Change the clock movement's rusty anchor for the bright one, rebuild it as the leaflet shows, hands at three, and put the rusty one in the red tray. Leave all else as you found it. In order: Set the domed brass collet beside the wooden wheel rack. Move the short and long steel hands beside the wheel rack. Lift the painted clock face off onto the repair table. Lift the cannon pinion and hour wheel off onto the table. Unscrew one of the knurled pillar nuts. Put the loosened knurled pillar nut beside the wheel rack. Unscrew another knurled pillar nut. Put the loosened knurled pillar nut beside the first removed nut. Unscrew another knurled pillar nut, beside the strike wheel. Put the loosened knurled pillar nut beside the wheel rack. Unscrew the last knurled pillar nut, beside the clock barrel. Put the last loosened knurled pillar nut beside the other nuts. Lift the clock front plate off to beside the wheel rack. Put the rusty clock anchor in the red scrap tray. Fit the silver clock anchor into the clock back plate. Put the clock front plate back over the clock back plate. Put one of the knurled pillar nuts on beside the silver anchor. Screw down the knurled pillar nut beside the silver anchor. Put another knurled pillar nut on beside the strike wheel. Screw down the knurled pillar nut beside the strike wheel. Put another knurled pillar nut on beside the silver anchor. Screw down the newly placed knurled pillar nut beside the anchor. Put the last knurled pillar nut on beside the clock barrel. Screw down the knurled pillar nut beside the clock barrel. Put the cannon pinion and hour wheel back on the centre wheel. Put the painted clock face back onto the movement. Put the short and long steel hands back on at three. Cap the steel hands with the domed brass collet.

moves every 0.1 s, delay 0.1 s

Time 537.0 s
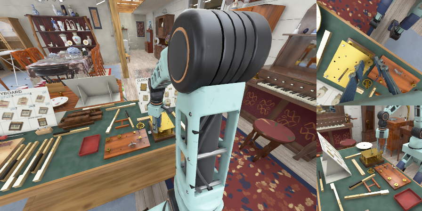C535 R498620363500600499454499411039e516508288

R499500500500530500500
R500500500500530500500
R500500500500530500500
R500500500500530500500
R499500500500530499500
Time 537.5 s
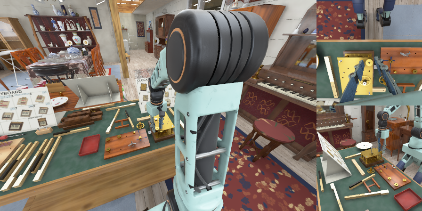C535 R499620363499600499416499446039e515508288

R500500500501531499500
R500500500501531500500
R500500500500530501500
R500500500500527500500
R500500500500515500500
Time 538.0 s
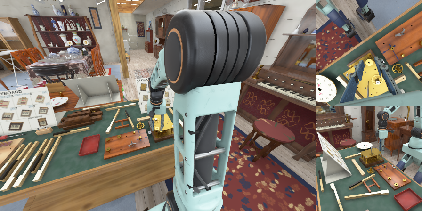C535 R499620363499600500400499507039e514508288

R500500500500505500500
R501500500
hold
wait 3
R500500500500500500461
hold
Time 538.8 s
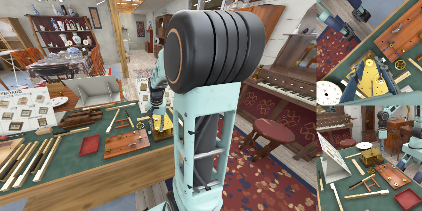C535 R499620363500600500401500516039e514508288

hold
hold
hold
hold
hold
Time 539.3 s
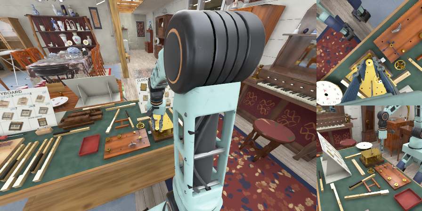C535 R499620363499600500401500516025e514508288

hold
hold
hold
hold
hold
hold
R500500500
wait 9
R500500500500496500500
R500500500500482500500
R500500500500467500500
R500500500500461500500
R500500500500461500500
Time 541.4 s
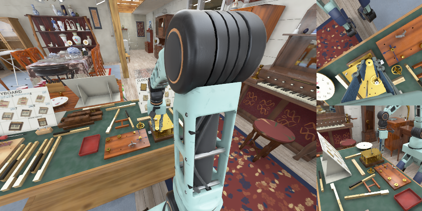C535 R499620363500600500400500498025e514508288

R500500500499461500500
R500500500499461500500
R500500500500461500500
R500500500500461500500
R500500500499461500500
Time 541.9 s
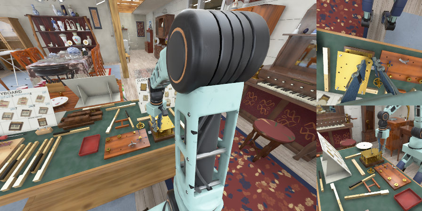C535 R498620363500600499434499425025e515508288

R500500500499461500500
R500500500500461500500
R500500500500461500500
R500500500499461500500
R500500500499461500500
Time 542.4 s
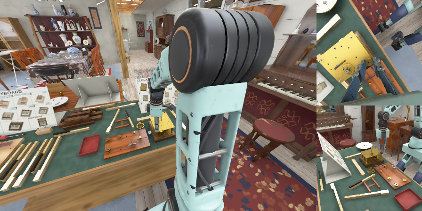C535 R498620364501600499495499400025e516508288

R500500500499461500500
R500500500499461500500
R500500500499461500500
R500500500499461500500
R500500500500461500500
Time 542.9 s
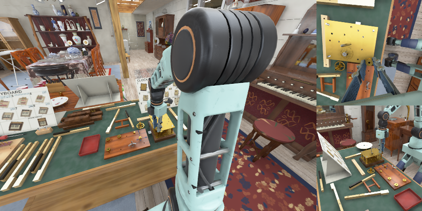C535 R497620363502600499564499423025e517508288

R500500500500460500500
R500500500500464499500
R500500500500479499500
hold
hold
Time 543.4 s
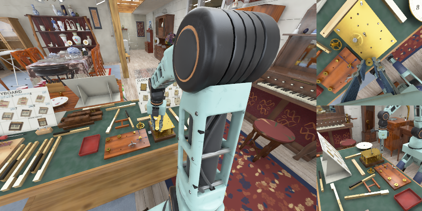C535 R497620363502600500598498482025e518508288

R500500500500500500500
hold
R500499500
hold
R500500500
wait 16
R500500500500500500515
R500500500500500500514
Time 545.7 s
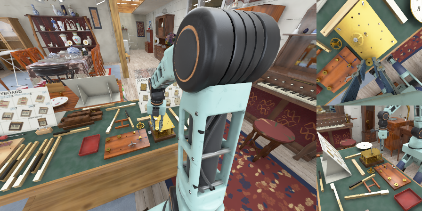C535 R497620363502600500599498484025e518508288

hold
hold
hold
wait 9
R500500500500504500500
R500500500500515500500
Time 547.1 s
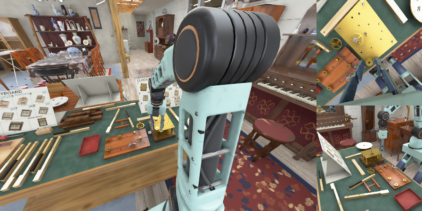C535 R497620363502600500599498483039e518508288

R500500500500526500500
R500500500500530500500
R500500500500531500500
R500500500500530500500
R499500500501530500500
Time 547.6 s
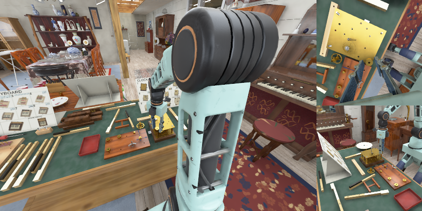C535 R497620363502600500578498438039e517508288

R500500500501530500500
R500500500500530500500
R500500500500531500500
R500500500500531500500
R500500500500530500500
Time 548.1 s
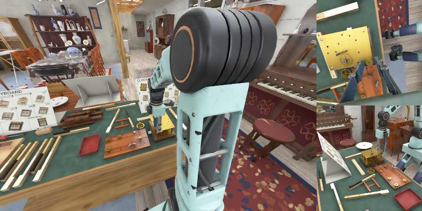C535 R498620363502600500531499405039e517508288

R500500500500530500500
R500500500500531500500
R500500500500530500500
R500500500500530500500
R500500500500530500500
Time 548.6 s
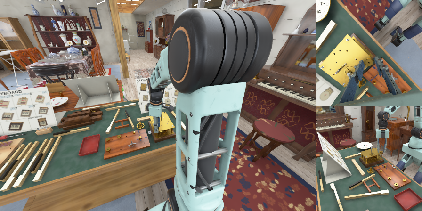C535 R498620364501600499480499402039e516508288

R500500500500530500500
R500500500500531500500
R500500500500531500500
R500500499500530500500
R500500499500530500500
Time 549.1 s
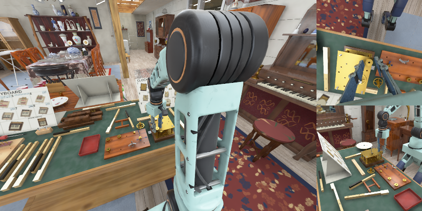C535 R498620363500600499425499434039e515508288

R500500500500530500500
R500500500500530500500
R500500500500530500500
R500500500501531500500
R500500501501530499500
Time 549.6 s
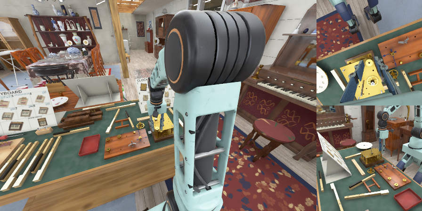C535 R499620363500600499402499480039e514508289

R500500500500526500500
R500500500500514500500
R501500500500504500500
hold
R500500500
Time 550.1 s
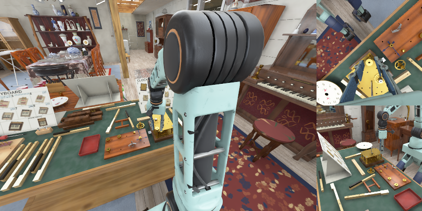C535 R499620363500600500401500516039e514508288

hold
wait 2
R500500499500500500461
hold
R500500500
hold
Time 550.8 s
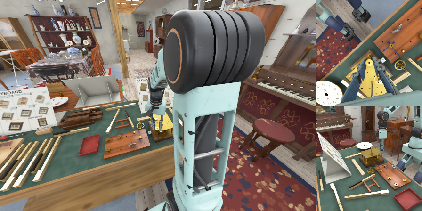C535 R499620362500600500401500516026e514508288

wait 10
R500500500
hold
hold
hold
hold
hold
hold
hold
hold
R500500500500495500500
R500500500500480500500
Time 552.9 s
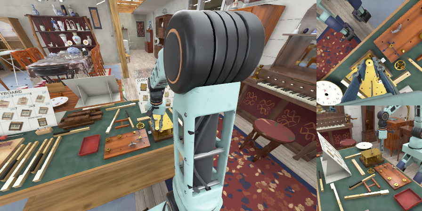C535 R499620362500600499401500515025e514508288

R500500500500467500500
R500500500500462500500
R500500500499461500500
R500500500499461500500
R500500500500461500500
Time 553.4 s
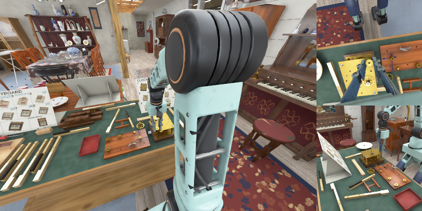C535 R499620363500600499411500453025e515508288

R501500500500460500500
R501500500500461500500
R500500501500461500500
R500500501500461500500
R500500501499461500500
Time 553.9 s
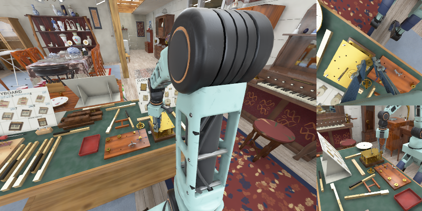C535 R498620363501600499461500408025e516508288

R500500500499461500500
R500500500500462500500
R500500500500461500500
R500500500500461500500
R500500501500461500500
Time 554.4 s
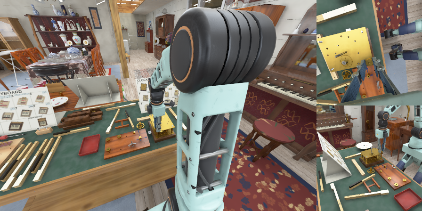C535 R498620363502600499541499409025e517508288

R500500500500461500500
R500500500500461500500
R499500500500462500500
R500500501500461500500
R500500501500466500500
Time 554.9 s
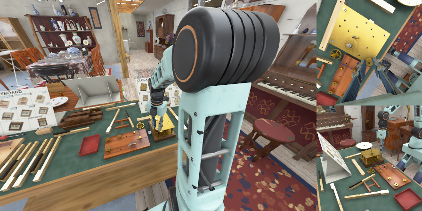C535 R497620363502600500589499454025e517508288

R500500500500481500500
R500500500500494500500
hold
hold
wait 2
R500499500
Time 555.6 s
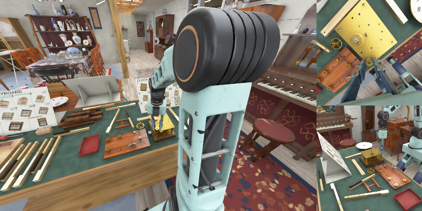C535 R497620363501600501599499484025e518508288

hold
R500498500
hold
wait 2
R500499500
hold
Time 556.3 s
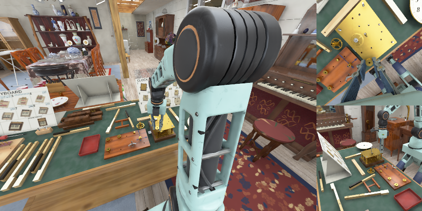C535 R497619363502600501599499484025e518508288

R500499500
R500499499
hold
R500499500
hold
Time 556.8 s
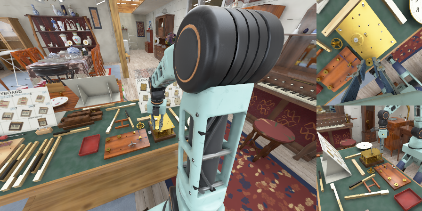C535 R497619363501600501599499484025e518507287

hold
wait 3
R500497500
R500494499
R500490499500501500500
R499486500500503500500
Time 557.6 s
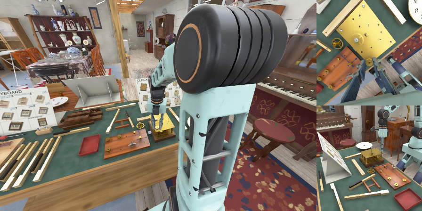C535 R497617363502600501599499484025e518507287

R497483499500506500500
R494481498500510500500
R486484495499512500500
R476488493499513500500
R468494491500513500500
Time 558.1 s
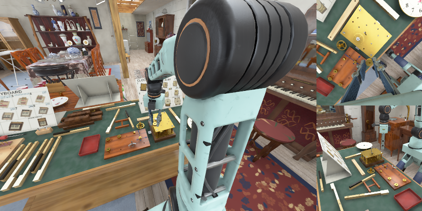C535 R492608361502600500595499468025e518506283

R465499490500512500500
R463502490500512500500
R462502490500512501500
R461502489500513501500
R461502488500513501500
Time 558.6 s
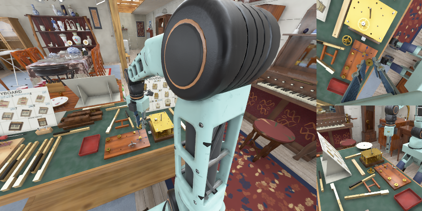C535 R473608356502600500584499446025e514507284

R461502488500512501500
R460501489500512501500
R460502489499513500500
R461504488499513500500
R465513489500512501500
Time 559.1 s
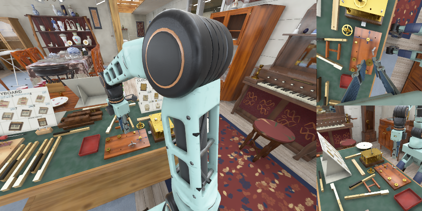C535 R453608350502600499571498429025e509509289

R470522490500512501500
R480530494500512501500
R491534497500512501500
R498534498500513501500
R500531499501513501500
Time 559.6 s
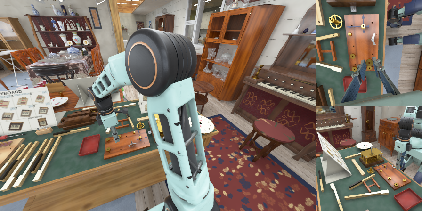C535 R440623346501600498550498413025e501512296

R500527500500511500500
R500523500500509500500
R501519501500505500500
R501514501
R500510501
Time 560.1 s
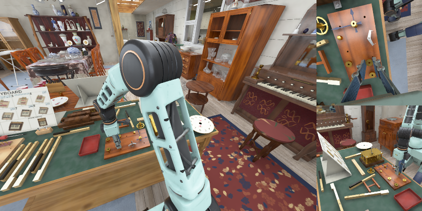C535 R440637347501600498535498407025e496516301

R499507500
hold
hold
hold
R500500500
R500502500
